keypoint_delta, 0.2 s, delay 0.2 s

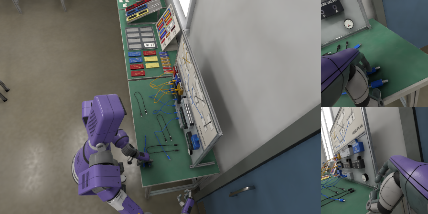R 268 1456 237, -26 50 82, 72 -47 51, 12, tips 18 28 106, 18 66 108, 6 43 74, -10 40 66. L 14 1570 445, 8 96 -26, -99 4 -16, 28, tips 16 -18 106, 16 -79 107, 6 -44 74, -10 -40 66. Base. Camera 1576, 7 85 52, 100 -8 0

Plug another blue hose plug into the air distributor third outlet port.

R500500500498503498504499502t500500500m500500499r500500499 L501500500495501500504501501t500501500i499501503m500500500r500500500 B500500500
